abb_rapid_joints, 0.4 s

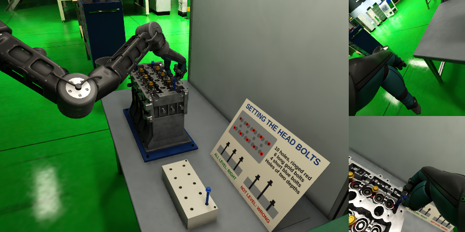R joints -3 56 22 95 34 -77 42, 482 -663 350, 6 3 -100, 64 -77 1, 5, tips 14 37 124, 24 55 125, 7 58 124, -10 43 56. L joints 40 12 -64 79 8 -70 62, 576 -4 163, 0 0 -100, -100 0 0, 96, tips 15 12 123, 21 -106 124, 4 -106 125, -13 -107 122. Torso joints 451. Camera -445 -968 782, 80 26 -54, 31 -95 0
T_ROB_R: MoveAbsJ [-3.0,56.0,21.9,94.8,33.5,-76.8,41.8], vmax, fine, tool0;
T_ROB_R: g_MoveTo 4.6;
T_ROB_R: Set_thumb [14.5,36.9,123.7];
T_ROB_R: Set_index [23.8,55.0,125.0];
T_ROB_R: Set_middle [6.7,58.0,124.5];
T_ROB_R: Set_ring [-10.0,43.5,56.0];
T_ROB_L: MoveAbsJ [40.0,12.3,-64.4,79.4,8.5,-69.8,61.9], vmax, fine, tool0;
T_ROB_L: g_MoveTo 96.0;
T_ROB_L: Set_thumb [15.0,12.0,123.1];
T_ROB_L: Set_index [21.1,-105.6,124.2];
T_ROB_L: Set_middle [4.0,-106.2,125.3];
T_ROB_L: Set_ring [-12.6,-106.9,121.5];
Set_torso [450.9];

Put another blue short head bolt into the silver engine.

T_ROB_R: MoveAbsJ [-3.6,54.3,20.6,93.4,31.9,-74.1,42.0], vmax, fine, tool0;
T_ROB_R: g_MoveTo 0.0;
T_ROB_R: Set_thumb [15.5,44.9,121.7];
T_ROB_R: Set_index [22.8,53.0,124.0];
T_ROB_R: Set_middle [5.7,53.0,121.5];
T_ROB_R: Set_ring [-9.9,43.5,56.0];
